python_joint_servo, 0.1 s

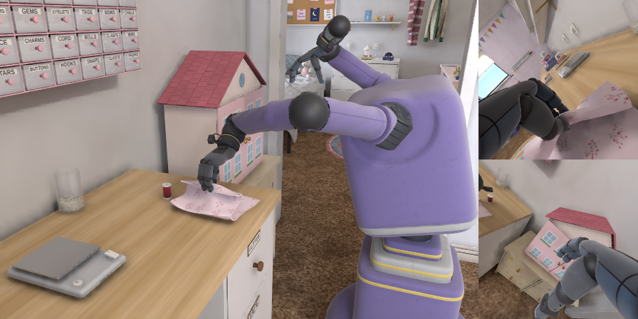R joints 135 8 -65 106 89 -115 97, 414 9 303, 0 0 -100, 100 0 0, 83, tips 17 -11 104, 26 92 107, 7 92 107. L joints -43 124 47 102 59 -103 125, 563 505 75, 3 30 -95, -9 -95 -30, 2, tips 16 -24 106, 26 -42 107, 7 -42 107. Torso joints 170. Camera 109 1411 507, 35 -88 -33, -93 -37 -1
right.servo_j([2.353, 0.137, -1.128, 1.858, 1.560, -2.016, 1.688])
right.gripper.move(0.083)
right.move_thumb(0.017, -0.011, 0.104)
right.move_index(0.026, 0.092, 0.107)
right.move_middle(0.007, 0.092, 0.107)
left.servo_j([-0.748, 2.157, 0.812, 1.787, 1.024, -1.794, 2.174])
left.gripper.move(0.002)
left.move_thumb(0.016, -0.024, 0.106)
left.move_index(0.026, -0.042, 0.107)
left.move_middle(0.007, -0.042, 0.107)
torso.move(0.170)

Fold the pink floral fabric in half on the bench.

right.servo_j([2.350, 0.137, -1.129, 1.860, 1.558, -2.014, 1.689])
left.servo_j([-0.769, 2.290, 0.724, 1.829, 1.073, -1.810, 2.344])
left.gripper.move(0.000)
left.move_thumb(0.019, -0.047, 0.098)
left.move_index(0.026, -0.027, 0.099)
left.move_middle(0.007, -0.033, 0.103)
torso.move(0.171)
